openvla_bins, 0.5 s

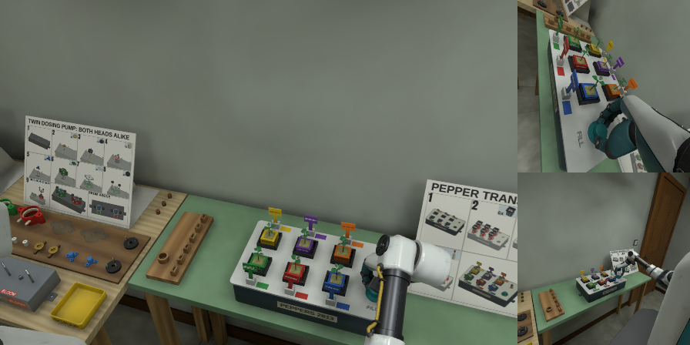R 274 273 1051, 5 78 63, -43 -55 72, 19, tips 15 29 124, 24 62 125, 7 64 125, -10 43 56, -22 42 51. Base. Camera 997, -6 -78 -63

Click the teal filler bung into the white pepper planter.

128 132 132 128 128 128 13 128 128 128 128 128 128 128 128 128 128 128 128 128 128 128 128 128 128
